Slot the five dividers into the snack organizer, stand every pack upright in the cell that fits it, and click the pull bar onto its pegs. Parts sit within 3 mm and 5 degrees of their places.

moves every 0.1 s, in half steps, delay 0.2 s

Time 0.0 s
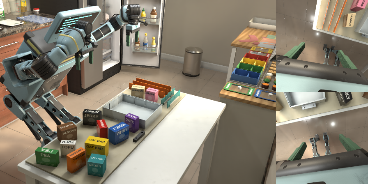C526 R432658649501600499456500410110e394640592 L497650735500600500457500410110e468630797

hold
R500496500 L500496500
R499486502e496484502 L499484502e497486501
R497472501e493470503 L497470501e494470501
R497458501e491458504 L497460501e493458500
R498452499e491454506 L498452499e494456499
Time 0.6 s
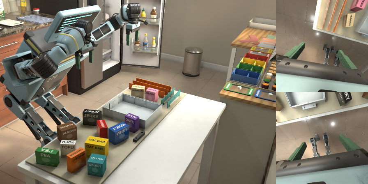C526 R432655649501600499456500410110e393636593 L497646735500600500457500410110e467627797

R500444500498500499500e492450509 L500444500e494452494
R500450500e493452507 L500450500e493454496
R500454500e492456505 L500454500498500499500e492456497
R502462501e493462503 L500460500e494460499
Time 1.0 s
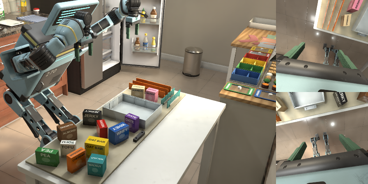C526 R431644649501600499456499410110e392626594 L497635736500600500457500410110e466617796

R502464501e495464504 L500464500e497462498
R500462500e493462503 L501464498e497462498
R500460500e493460503 L501460498e495460497
R500460500e493462503 L500460500e495460497
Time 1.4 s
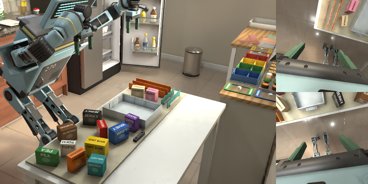C526 R432635649501600499456499410110e390617595 L497626735500600499457499410110e464608795

R500462500e495464504 L500462500e497462498
R501462498e494462501 L500462500e497460498
R503460499e493458503 L500460500e495458497
R502462501e493460503 L503462499e496460495
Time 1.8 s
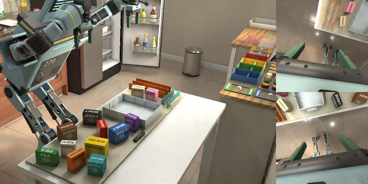C526 R432627649501600499456499410110e390611596 L497619735500600499457499410110e464602795

R500470500502500501500e496466502 L503470499502500501500e498464496
R501478498e495472497 L503480499e499468502
R501492498
hold
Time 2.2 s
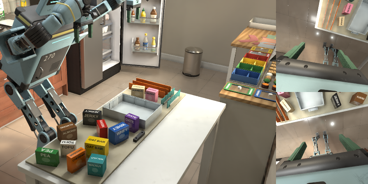C526 R432620649501600499456500410110e388601596 L497611735500600500456500410110e463592794

R500502500
hold
hold
hold
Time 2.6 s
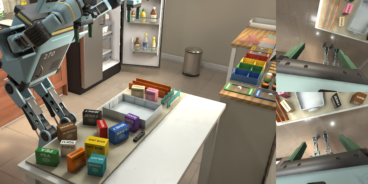C526 R432620649501600500456500410110e388601596 L497611735500600500457500410110e463591794

B506499499
L500500500 B518497498
B533494497
B545492496
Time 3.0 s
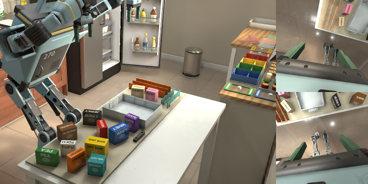C526 R433619648501600499456500410110e390601594 L499610734500600500456500410110e466591792

B554491495
B559490494
B560489494
B557490494
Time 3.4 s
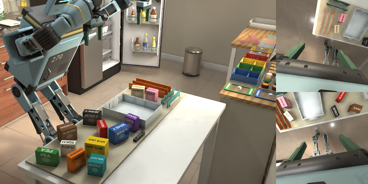C526 R451620632501600499455500411110e406601580 L518611718500600500455500411110e485591777

B552491495
B543492496
B531494497
B517497498
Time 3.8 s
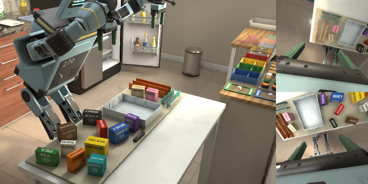C526 R469620616501600500453500412110e423601566 L537611701500600500454500411110e504591761

hold
hold
hold
hold
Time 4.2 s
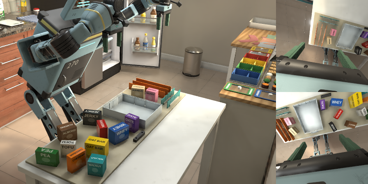C526 R472620614501600499453500412110e426601563 L540611698500600500453500412110e508591758

hold
hold
hold
hold
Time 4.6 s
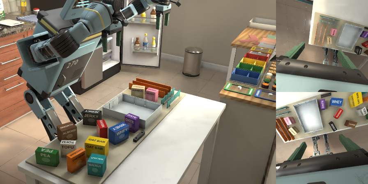C526 R472620614501600499453500412110e426601563 L540611698500600500453500412110e508591758

hold
hold
R492512483e481500486 L505520492500486500460
R483526463e455498470 L510544485500470500460
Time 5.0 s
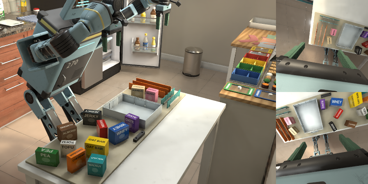C526 R472620614501600499453500412110e426601563 L540611698500600500453500412110e508591758

R476552440e428496457 L514576473500456500460
R472574428e416510450 L517600468500446500460
R467584421e420536447 L518614467500442500460
R466586422e428552453 L521616466498440499460
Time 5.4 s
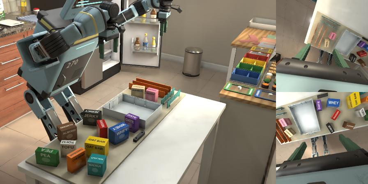C526 R467630602501600499453500412110e412602554 L543626693500600500483500402061e510596758

R464588421 L521618466498440499473
R464586421501500503500 L518616467499440502500
R467586421 L518614467499442502500
R467588421 L521616466500442500500e517534473
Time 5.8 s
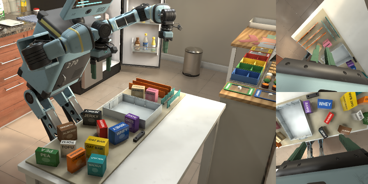C526 R460649585500600500453500412110e397614545 L547652686500600500527500404019e515604755

R466588422 L521616466498440499500e517532466
R464586421 L519614465498440499500
R465584424 L520612468500440500500
R467580428 L517608468500444500500
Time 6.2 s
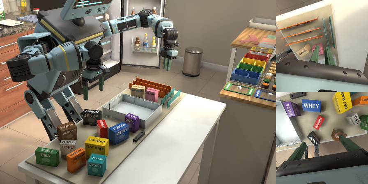C526 R453668568500600500453500412110e381625541 L552677679500600500566500425019e519612748

R475564442 L513588475498456499500
R482544458498500499500 L511560483498470499500
R489522479 L507530493499484497500
L502510497
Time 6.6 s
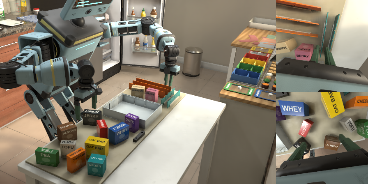C526 R447682555500600500453500412110e371631541 L555696673500600500587500451019e521621740

L500500500500500500500
hold
hold
hold
L500518504
